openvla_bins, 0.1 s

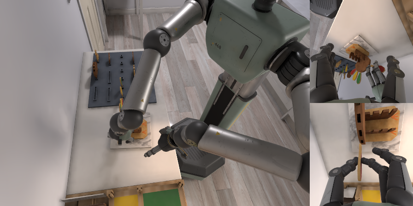R -164 158 874, -18 37 91, 98 3 18, 1, tips 0 -13 145, 23 35 147, 0 5 143, -23 34 147. L 19 176 824, -34 28 90, -69 57 -44, 126, tips 0 76 145, 23 -74 147, 0 -74 147, -23 -74 147. Base. Camera 954, 4 -58 -81

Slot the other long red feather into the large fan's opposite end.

129 127 128 128 131 126 0 128 128 128 128 128 128 128 128 128 128 128 128 128 128 128 128 128 128 255 128 128 128 128 128 128 128 128 128 128 128 128 128 128 128
